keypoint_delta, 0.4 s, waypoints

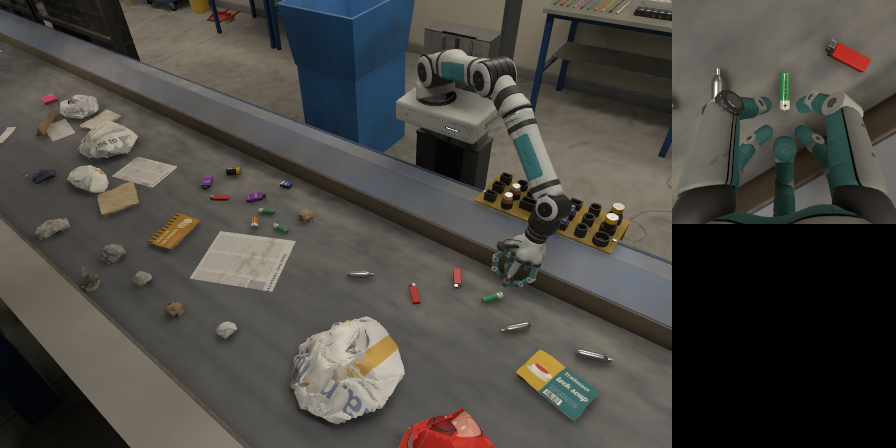R 418 1102 959, -32 94 -9, 57 27 78, 38, tips 0 -37 147, 35 -11 147, 13 19 147, 13 -17 93, -22 -7 147. Base. Camera 1189, -6 66 75, 100 8 0

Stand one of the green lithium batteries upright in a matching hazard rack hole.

R476550495501500503495498496t500500500i500500500m500500500r500500500l500500500 B500500500
